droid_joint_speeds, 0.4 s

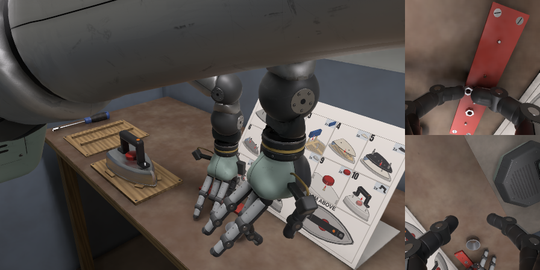R joints 126 63 -133 134 -72 4 1, 381 -311 178, 0 0 -100, -90 43 0, 36, tips 0 -28 145, 23 102 130, 0 26 146, -23 102 129. L joints 86 -4 -120 67 -61 8 -2, 541 -34 8, -1 0 -100, 97 24 -1, 6, tips 0 7 128, 23 -94 136, 0 -16 131, -23 -95 135. Torso joints 773. Base. Camera 24 -562 550, 58 69 -43, 76 -65 -1

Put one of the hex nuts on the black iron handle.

[0.00, 0.00, 0.00, 0.00, 0.00, 0.00, 0.00, 0.71, 0.000, 0.000, 0.000, 0.000, 0.000, 0.000, 0.000, 0.000, 0.000, 0.000, 0.000, 0.000, 0.06, 0.04, 0.04, 0.08, -0.05, 0.01, 0.03, 0.99, 0.000, 0.000, 0.000, 0.000, 0.018, 0.011, 0.000, 0.000, 0.000, 0.000, 0.003, 0.002, 0.000, 0.000, 0.000, 0.000]
